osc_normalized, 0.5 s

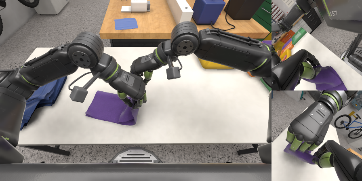R 377 -20 144, 0 0 -100, 20 98 0, 0, tips 15 39 125, 21 51 126, 3 51 126, -12 47 122, -28 49 109. L 284 11 148, 0 0 -100, 20 98 0, 0, tips 16 -42 122, 21 -56 125, 4 -56 125, -12 -52 122, -27 -53 110. Base. Head 0 55. Camera 94 0 507, 57 0 -82, 0 -100 0

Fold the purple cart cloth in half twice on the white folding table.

[0.000, 0.004, 0.038, 0.000, 0.000, 0.000, 1.00, 0.000, 0.000, 0.000, 0.000, 0.000, 0.000, 0.000, 0.000, 0.000, 0.000, 0.000, 0.000, 0.000, 0.000, 0.000, 0.001, 0.010, 0.036, 0.000, 0.000, 0.000, 1.00, 0.000, 0.000, 0.000, 0.000, 0.000, 0.000, 0.000, 0.000, 0.000, 0.000, 0.000, 0.000, 0.000, 0.000, 0.000, 0.000, 0.000, 0.000, 0.000, 0.000]
